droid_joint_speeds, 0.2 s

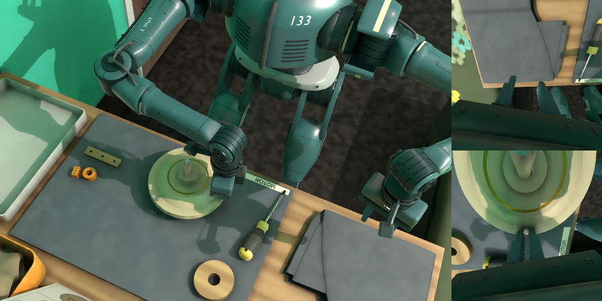R joints 80 11 -89 93 -99 91 -20, 410 25 71, -1 -2 -100, -97 -22 1, 10. L joints 104 75 -95 110 -83 97 -159, 401 363 191, 0 0 -100, -26 -97 0, 40. Torso joints 330. Base. Camera 938 228 1104, -51 -20 -83, -42 91 4

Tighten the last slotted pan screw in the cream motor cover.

[-0.08, -0.01, 0.10, -0.05, -0.06, 0.08, 2.19, 0.94, 0.00, 0.00, 0.00, 0.00, 0.00, 0.00, 0.00, 0.63, 0.000, 0.000, 0.000, 0.00]
